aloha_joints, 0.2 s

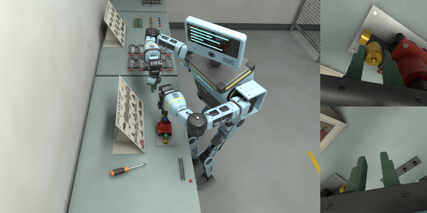R joints 130 66 -104 137 -85 85 126, 349 -264 121, 0 0 -100, -82 -57 0, 23. L joints 112 5 -92 101 87 -89 88, 386 -58 79, 0 0 -100, 14 99 0, 27. Torso joints 429. Base. Camera 1012 868 1260, -38 -60 -70, -86 50 4
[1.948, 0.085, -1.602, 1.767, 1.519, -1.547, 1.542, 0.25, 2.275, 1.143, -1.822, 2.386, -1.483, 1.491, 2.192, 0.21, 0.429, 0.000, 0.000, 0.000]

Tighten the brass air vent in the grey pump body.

[1.945, 0.085, -1.599, 1.767, 1.517, -1.550, 1.055, 0.19, 2.275, 1.143, -1.822, 2.386, -1.484, 1.491, 2.192, 0.21, 0.429, 0.000, 0.000, 0.000]
